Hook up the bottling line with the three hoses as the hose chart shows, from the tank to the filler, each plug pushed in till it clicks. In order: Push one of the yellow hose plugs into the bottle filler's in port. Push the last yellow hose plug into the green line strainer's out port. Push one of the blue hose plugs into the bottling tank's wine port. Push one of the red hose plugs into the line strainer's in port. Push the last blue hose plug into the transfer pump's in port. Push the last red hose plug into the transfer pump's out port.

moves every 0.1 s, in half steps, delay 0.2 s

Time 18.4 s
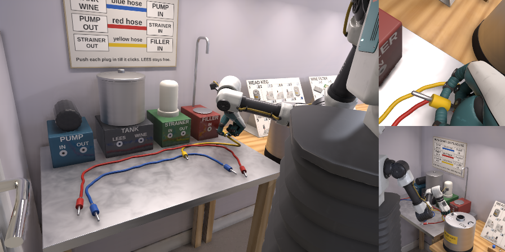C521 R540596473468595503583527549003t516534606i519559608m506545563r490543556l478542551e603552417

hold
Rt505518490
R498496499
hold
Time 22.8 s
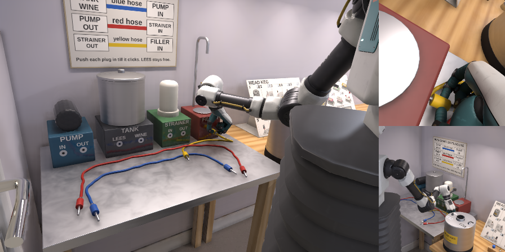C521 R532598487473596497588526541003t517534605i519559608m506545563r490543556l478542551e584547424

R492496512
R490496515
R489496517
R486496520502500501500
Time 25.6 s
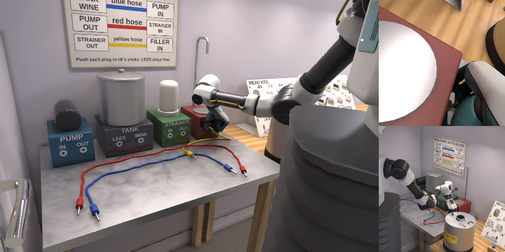C521 R530598491473596499588526540007t515532606i519562609m506545563r490543556l478542551e580545425

Rt500488501i498512499m500500506r500499504l500499503
Rt501493500i499507499m500500506r500498507l501498506
Rt501499500m500500506l500499504
R505488493t501502500i500499500m500500505r500500504l500500502
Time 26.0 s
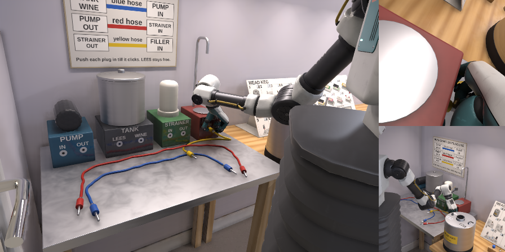C521 R530598491473596499588526540023t516520606i517573608m506544568r490542560l478541554e580545425

R508474488m500500504r500500502l500500502
R510462475502490501500r500500502
R511458459503474499500
R507458447504454498500r500500502l500500501
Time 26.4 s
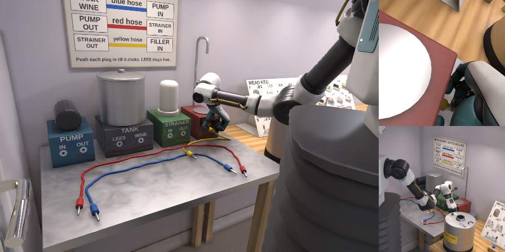C521 R531595489472596498587526542021t517522606i517572608m506544573r490541564l478540558e583546425

R501462442505438496500m500500501r500499501
R493468442506428495500
R488476446508422496500l501499501
R484482448508422498500
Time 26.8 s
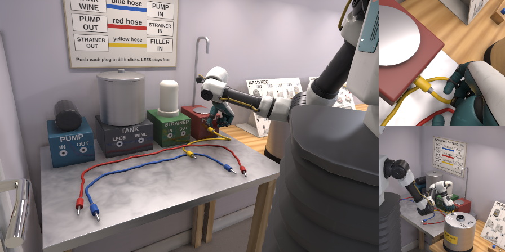C521 R531587477478597491561521577021t517522606i517572608m506544574r490540566l478540559e593550421

R483484447507422500500
R481488446507422500500
R477490448508420503500
R475494454507422505500
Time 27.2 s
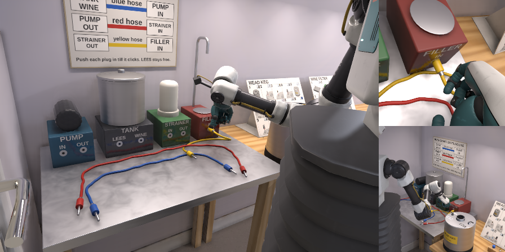C521 R528585468484598486519517597021t517522606i517572608m506544574r490540566l479539559e602553415

R475496459507420505500
R472498464505422503500
R468500466504422505500
R467502470503422507500
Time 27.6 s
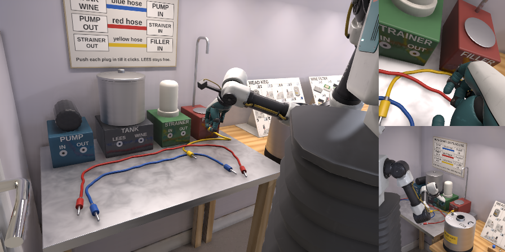C521 R522585459491598483460512591021t517522606i517572608m506544574r490540566l479539559e610552414

R466504475500422507500
R465508481500420507500
R464508485498420506500
R467510492498422506500
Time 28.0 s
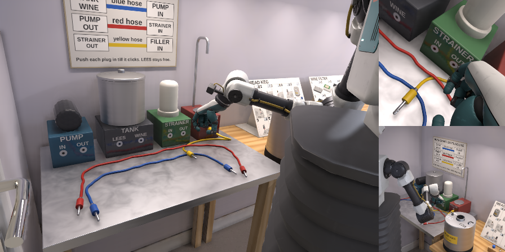C521 R516586454497598481419508557021t517522606i517572608m506544574r490540566l479539559e613549420

R468508497497422505500
R471510500497424505500
R472512502495424504500
R472514505495426504500
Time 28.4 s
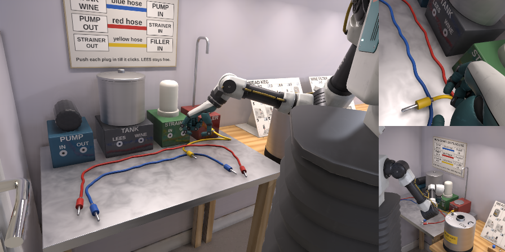C521 R511588453504598480401507514021t517522606i517572608m506544574r490540566l479539559e606545428

R469516506495426504500
R472518505496436502500
R478520504497450501500
R485518504497468501500
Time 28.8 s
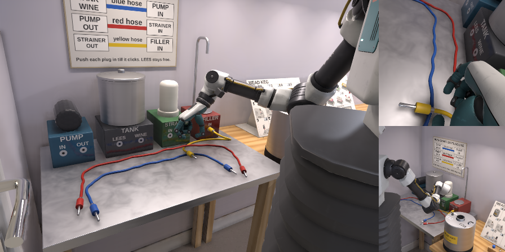C521 R506592455512597480406504466021t517522606i517572608m506544574r490540566l479539559e588543430

R492518502
R497512501500494500500
hold
R501498498502500501500
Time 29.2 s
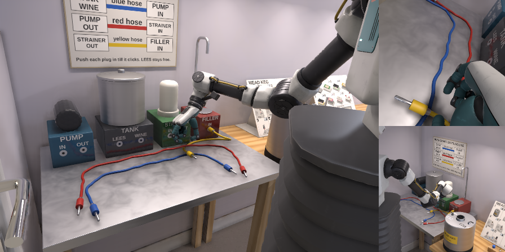C521 R504597456514597480412503453021t517522606i517572608m506544574r490540566l479539559e578542430

hold
hold
R506498487506498499500
R511504476513498499500
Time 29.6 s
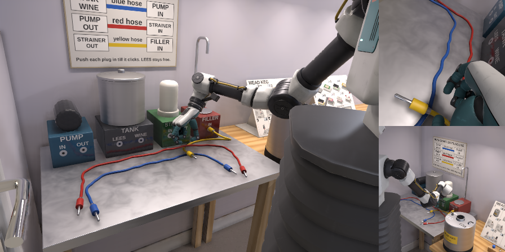C521 R504597456514597481412503453021t517522606i517572608m506544574r490540566l479539559e578542430

R516522472514498500500
R517538475514498500500
R515540486
R508534491
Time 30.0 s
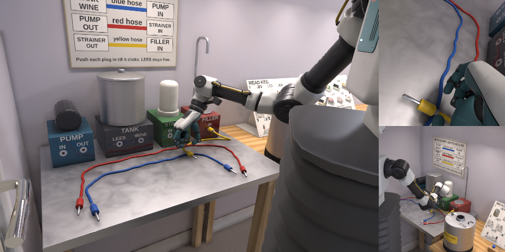C521 R506601452515598489413508452021t517522606i517572608m506544574r490540566l479539559e583546425

R505522496
R502514497
R501506498
hold
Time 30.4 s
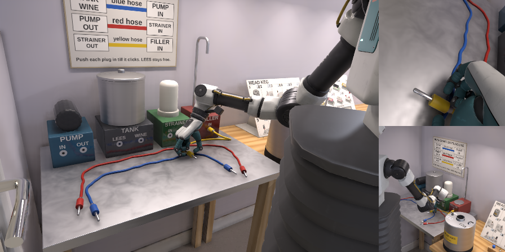C521 R507607451515598490413508452021t517522606i517572608m506544574r490540566l479539559e583547423

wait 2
R499494497t500505500i500495500
hold
Rt501504500i501495500
Ri501495500
